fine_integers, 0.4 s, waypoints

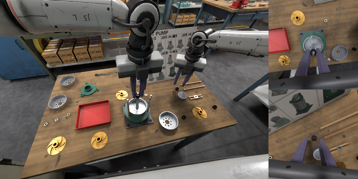R 522 -322 58, 0 0 -100, -46 -89 0, 36. L 390 -53 171, 0 0 -100, 10 -100 0, 19. Base. Head -7 50. Camera 146 -9 495, 63 -8 -77, -12 -99 0
52233,-32248,5767,30511,-7380,-47,3566,38978,-5304,17112,-31364,-1509,-36,1944,0,0,0,-1220,8787

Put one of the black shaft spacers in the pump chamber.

52239,-32240,5767,30511,-7378,-48,3566,38824,-5273,12553,-31358,-1511,-48,1800,1,-1,-3,-1224,8786
